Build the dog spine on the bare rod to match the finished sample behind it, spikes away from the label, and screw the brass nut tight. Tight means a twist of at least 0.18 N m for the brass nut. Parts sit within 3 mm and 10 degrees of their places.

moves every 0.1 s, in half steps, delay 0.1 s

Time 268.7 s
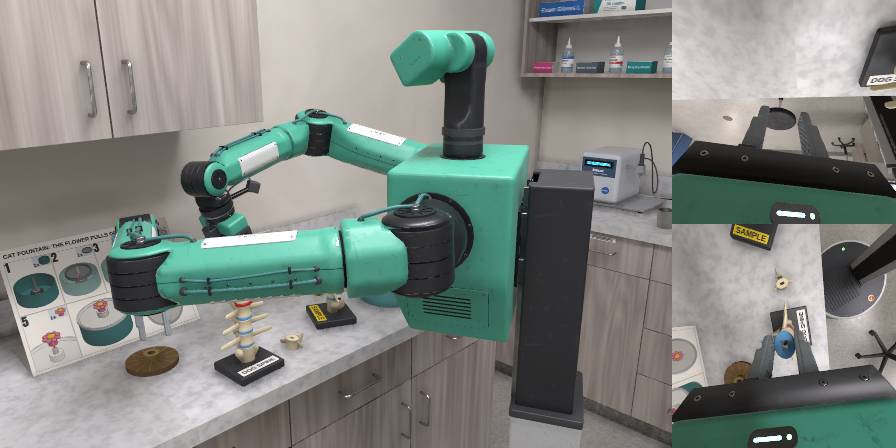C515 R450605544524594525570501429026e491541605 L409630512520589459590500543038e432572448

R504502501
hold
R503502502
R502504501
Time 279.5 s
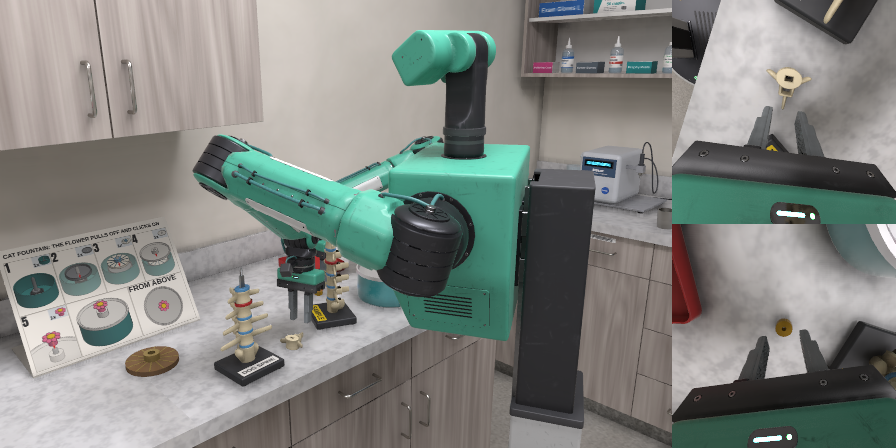C515 R487655644500600500570500429040e572568666 L477653575495600492413500549030e453544508

R501498498500500500503 L502498497500500500496
R501500498 L501502496
R501504496 L501506496e492518497
R501506496500498500495 L500510497
R502508497 L500510497e491526496
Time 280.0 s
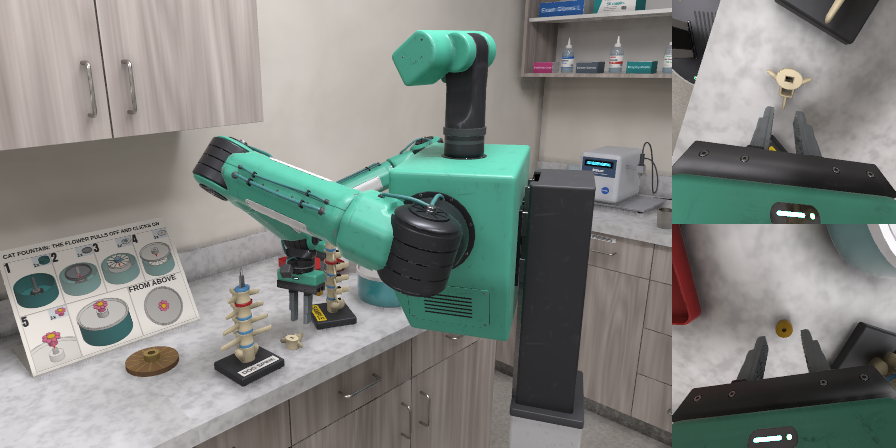C515 R487656644500600500570500429043e571568666 L477654575496600492413500549026e452546508

R501508498500500500500 L500510497
R501506498 L501510496502500501496e491526496
R501506498 L501510496
R502508497 L501510496e494524498
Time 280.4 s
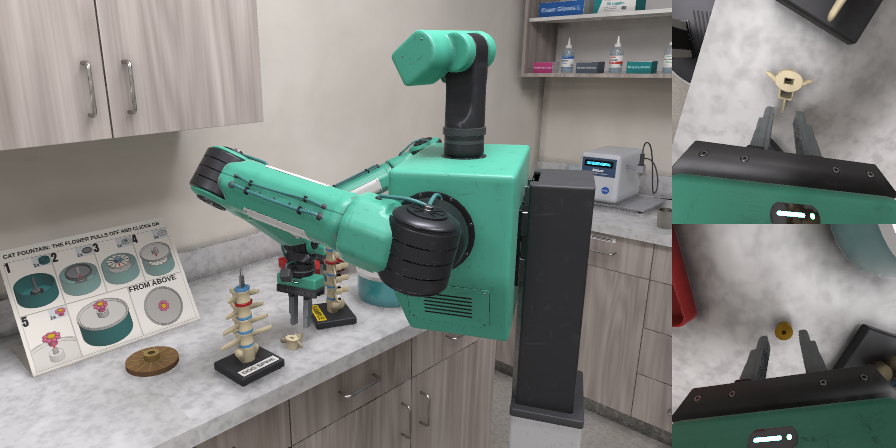C515 R487658645500600500570500429038e571568666 L477657575495600492413500549022e450550507

R502508497 L501510496
R500508497 L501510496e494526495
R500508497 L501510496500502500500
R502508497 L501512496e494526495
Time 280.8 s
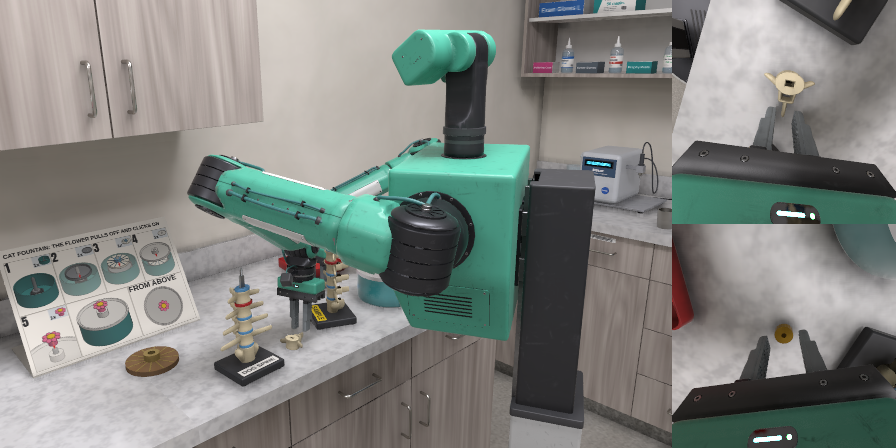C515 R487660645500600500571500429038e570570666 L477659574495600492413499549022e449554506

R501506498 L500510497500500500503
R501506498 L502510497
R500506497 L502510497500500500495
R502506497 L501510496
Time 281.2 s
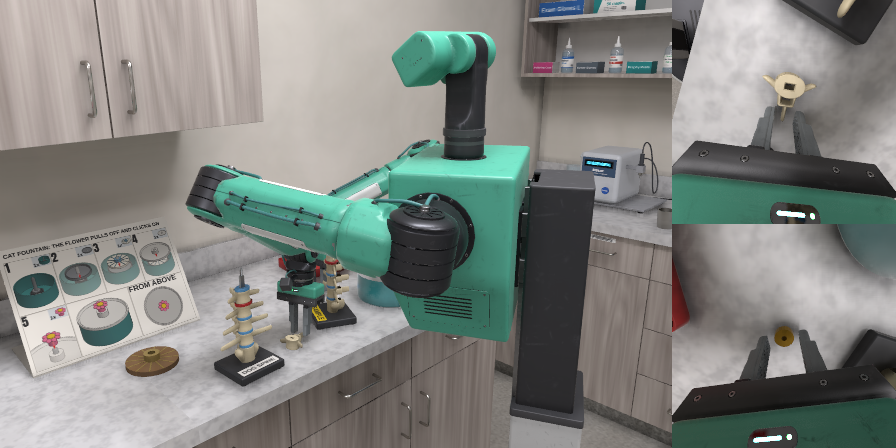C515 R487662645500600500571500429038e570570666 L477662574495600492413500549025e449557506

R501508498 L501510496
R501508498 L501510496
R501508498 L501510498
L501506498
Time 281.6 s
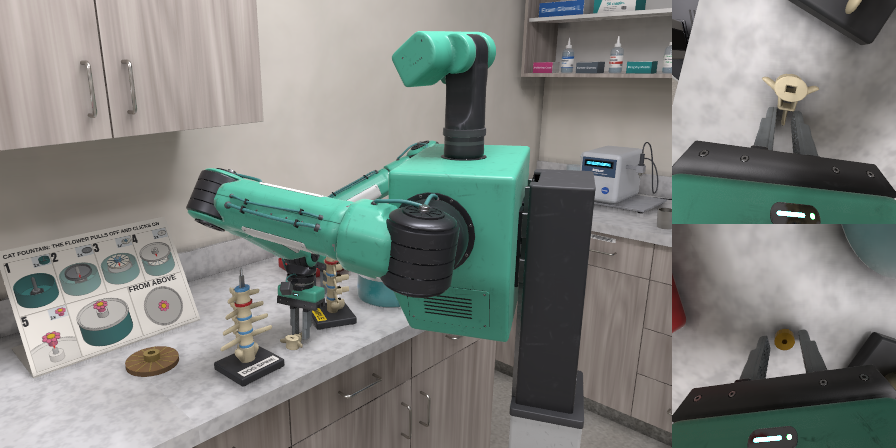C515 R487664645500600500570500429038e569571666 L477664574495600492413500549020e449559506

hold
R501498496 L502500497
hold
hold
R501498498
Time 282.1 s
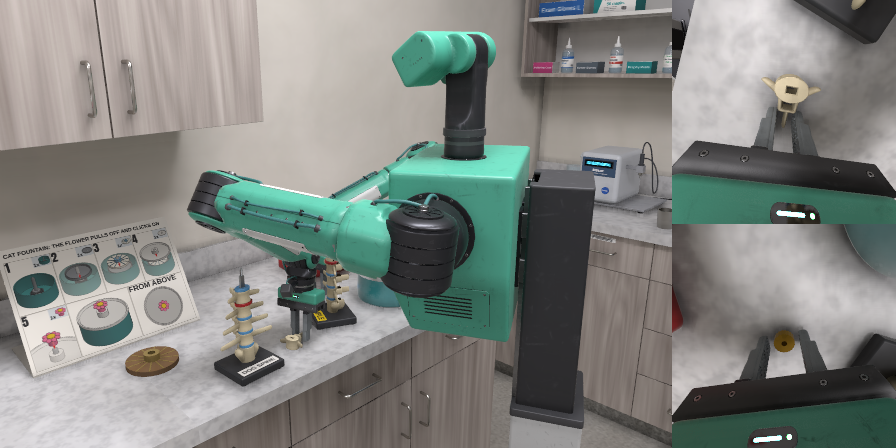C515 R487665645500600500571500429038e569571666 L477665574495600492413500549020e449559506

R501498498500500500462 L501498498502500501480
hold
hold
hold
hold
